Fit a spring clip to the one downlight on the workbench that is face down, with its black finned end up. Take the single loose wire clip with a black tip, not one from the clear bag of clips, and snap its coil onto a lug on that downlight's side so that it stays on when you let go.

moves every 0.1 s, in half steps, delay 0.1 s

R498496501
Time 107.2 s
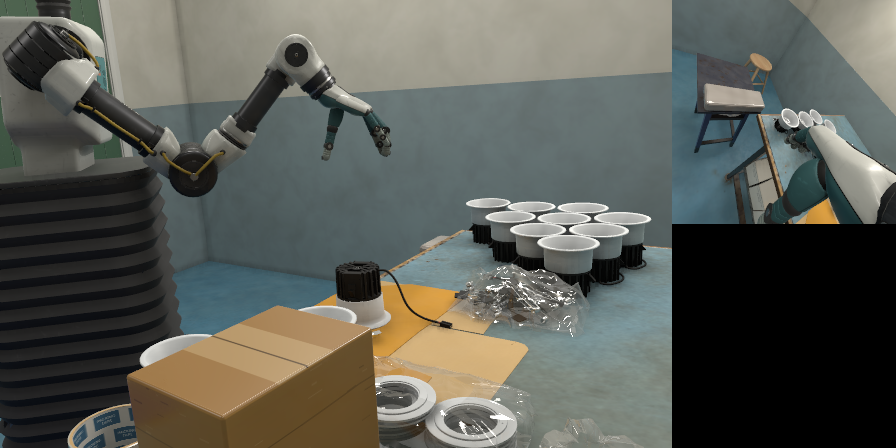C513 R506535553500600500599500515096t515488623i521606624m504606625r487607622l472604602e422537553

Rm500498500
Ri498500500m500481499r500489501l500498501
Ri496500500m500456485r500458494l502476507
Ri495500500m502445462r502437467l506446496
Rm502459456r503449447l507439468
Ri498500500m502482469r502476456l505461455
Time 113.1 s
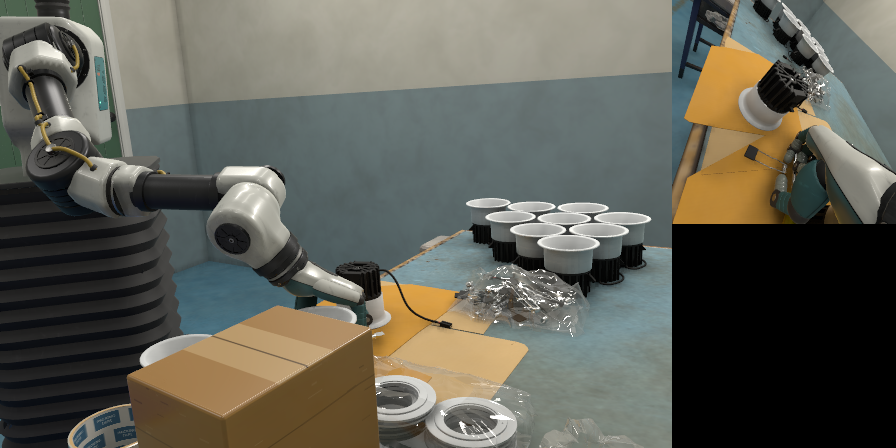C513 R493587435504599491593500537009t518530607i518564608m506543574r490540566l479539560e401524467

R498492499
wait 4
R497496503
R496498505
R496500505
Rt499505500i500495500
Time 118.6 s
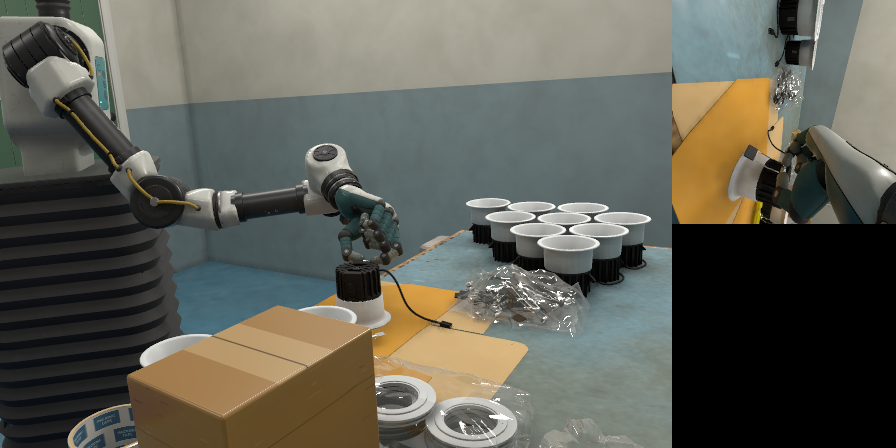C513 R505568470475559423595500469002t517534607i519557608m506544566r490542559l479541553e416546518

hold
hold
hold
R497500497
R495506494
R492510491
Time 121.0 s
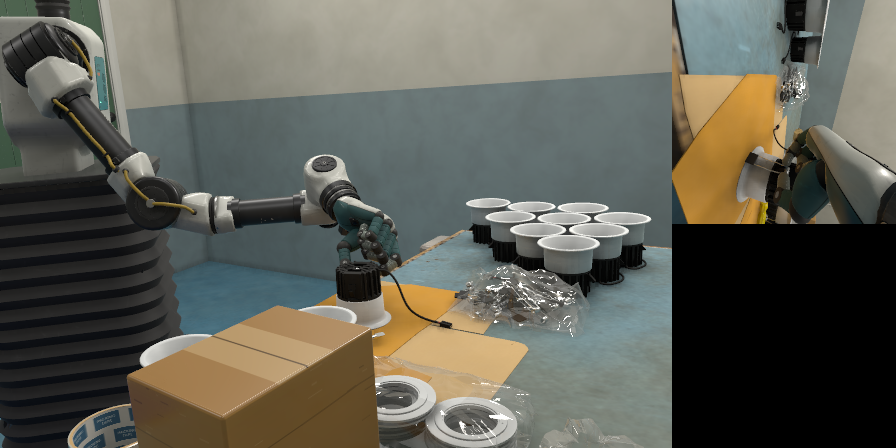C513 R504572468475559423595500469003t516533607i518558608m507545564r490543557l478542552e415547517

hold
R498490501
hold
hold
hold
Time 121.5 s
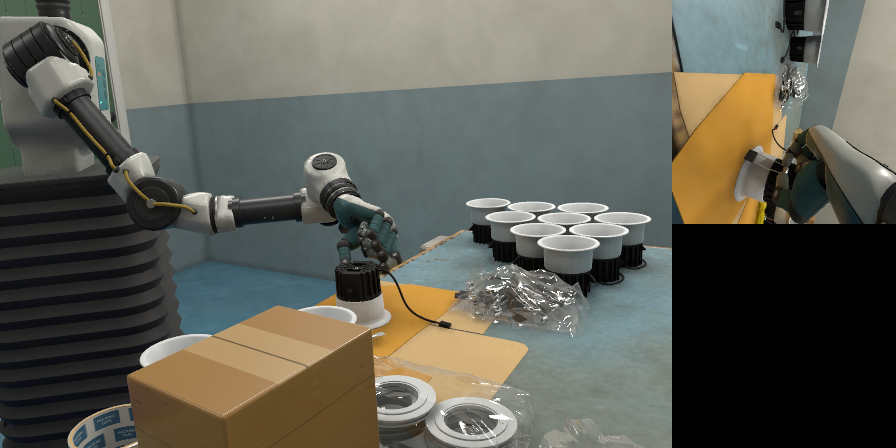C513 R504571468475559423595500469003t517533607i518558608m507545564r490543557l478542552e415546517

hold
hold
hold
hold
hold
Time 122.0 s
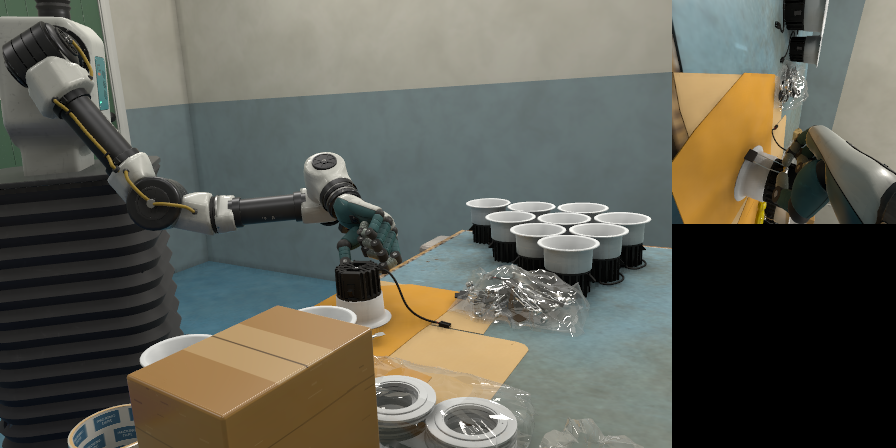C513 R504571468475559423595500469003t517533607i518558608m507545564r490543557l478542552e415546517

hold
hold
hold
hold
hold
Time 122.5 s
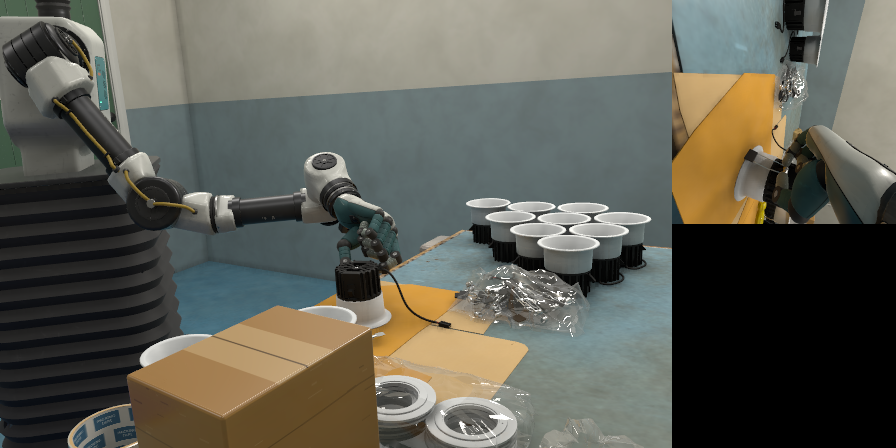C513 R504571468475559423595500469003t517533607i518558608m507545564r490543557l478542552e415546517

hold
hold
hold
R499496504
Rt501505498i501495498m500500499r500500499l500500499
Rt500502499i500498499m500500499l500500499
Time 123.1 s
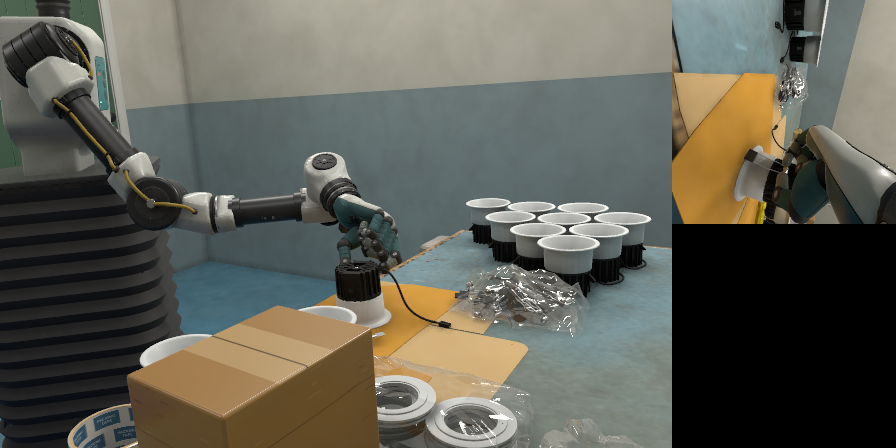C513 R505571468475559423595500469003t517533607i518558608m507545564r490543557l478542552e415546517

Rt500499500i500501500m500500501r500500501l500500501
Rt500497500i500504500m500500501r500500501l500500501
Rt500494500i499506500
Rt500494501i499507500m500499504r500500502l501498503
Rt500497500m500500506r500497504l500499503
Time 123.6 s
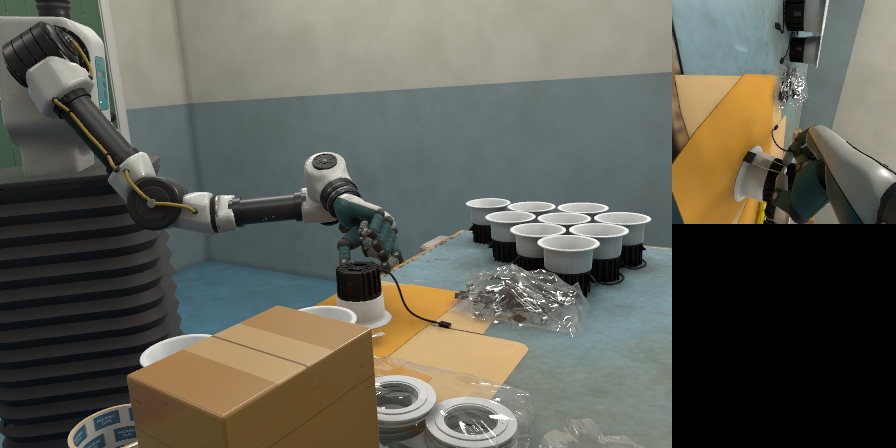C513 R505571468475559423595500469008t517531607i518561608m507545564r490543557l478542552e415546517

Rt500500499m500500506r500497504l501498505
R497496503t500501499m500500506r500499502
R500488513m500499505r500500502l501499503
R504478522r500500502l501499502
R509462528l500500502
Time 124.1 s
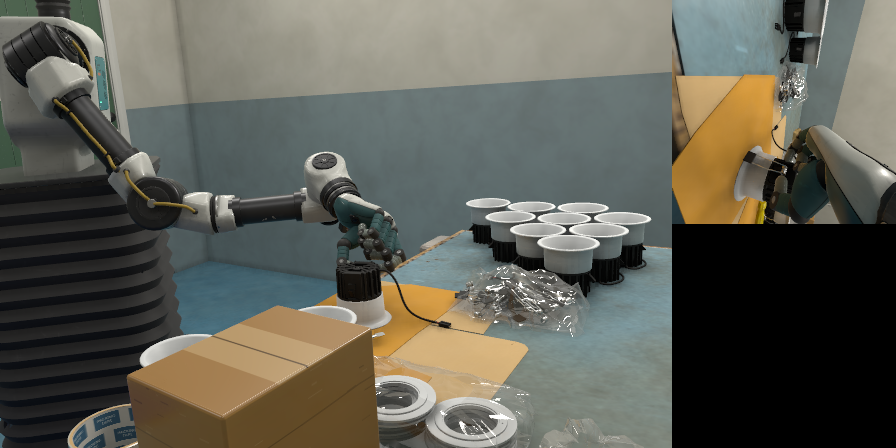C513 R505571469475559423595500469012t517528606i517566608m507544573r490540562l478540557e415546518

R510450530r500500502
R507436531r500500502l500500501
R505432531r500500502
R503438526
R501450519
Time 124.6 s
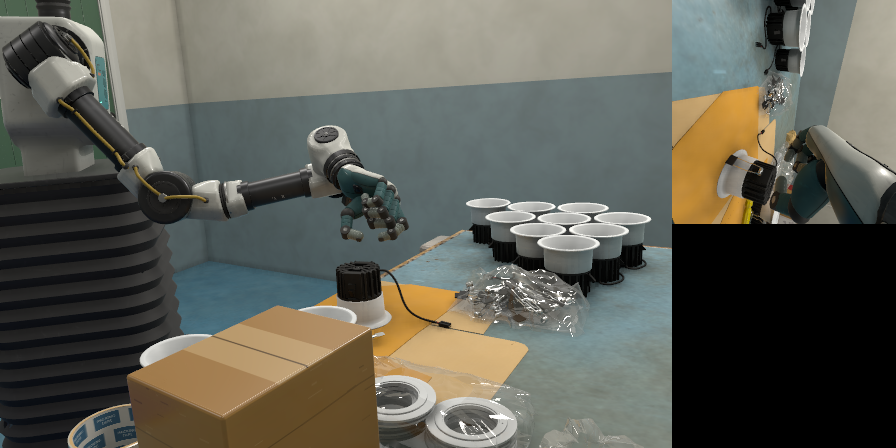C513 R507559476475559423595500469012t517528606i517566608m507543574r490540565l478539560e419544523

R499470510
hold
hold
hold
hold
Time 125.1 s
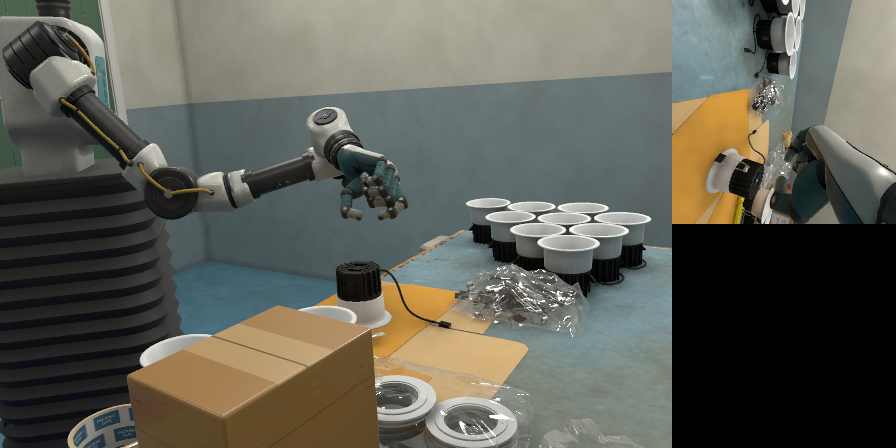C513 R507553478475559423595500469012t517528606i517566608m507543574r490540566l478539560e421543524

hold
hold
hold
hold
hold
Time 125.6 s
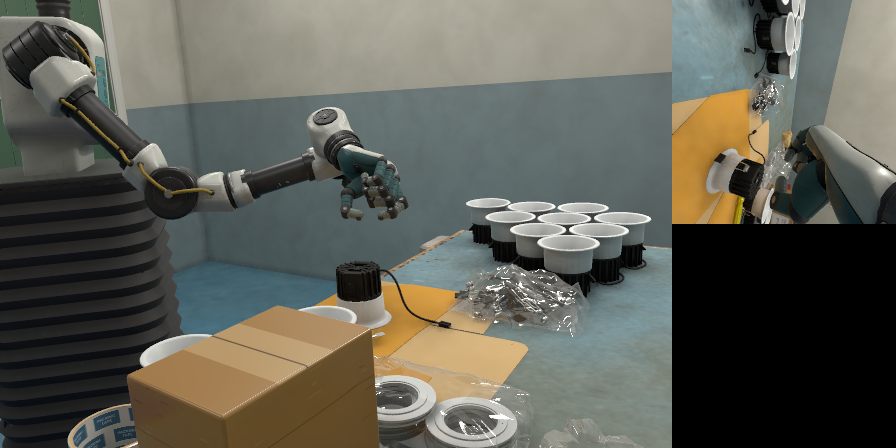C513 R508553478475559423595500469012t517528606i517566608m507543574r490540566l478539560e421543524

done
